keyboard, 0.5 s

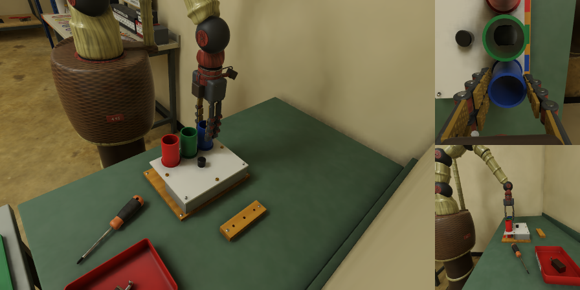R 1 449 606, -1 100 1, -65 -1 76, 48. Base. Camera 581, 6 64 76, 100 -9 0

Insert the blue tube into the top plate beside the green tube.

> d1 r13 s1 x12
